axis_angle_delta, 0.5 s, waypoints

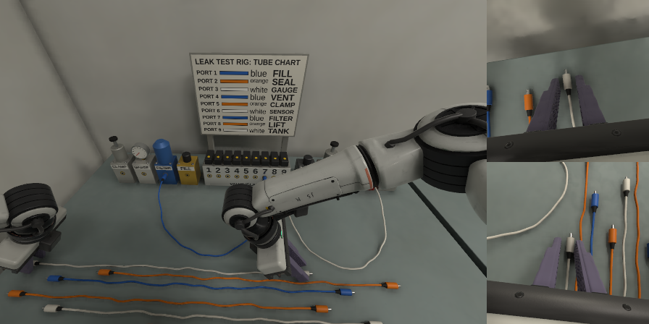R 383 -136 18, -4 -54 -84, -100 6 0, 22. L 405 512 17, 3 54 -84, 100 -5 0, 26. Base. Head 0 38. Camera 156 0 518, 79 0 -62, 0 -100 0

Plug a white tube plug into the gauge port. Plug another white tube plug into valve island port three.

right position: 0.0 0.0 0.1; gripper: 0.0
left position: -0.1 0.1 0.1; rotation: -0.37 -0.55 0.75 0.3; gripper: 0.0
base: 0.0 0.0 0.0
head: 0.1 0.0
